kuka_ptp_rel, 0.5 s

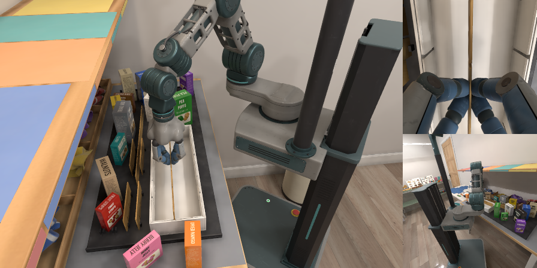R joints 2 -84 27 105 -1 51 -92, 275 372 98, -2 -3 -100, -100 9 2, 3, tips 0 -11 157, 12 0 157, 0 11 157, -11 0 156. Torso joints 591. Base. Camera -158 868 704, 42 -66 -62, -85 -53 -1

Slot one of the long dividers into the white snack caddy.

PTP_REL {A1 -0.36, A2 0.01, A3 3.98, A4 0.92, A5 0.55, A6 -4.58, A7 -0.11}
GRIP(0.0)
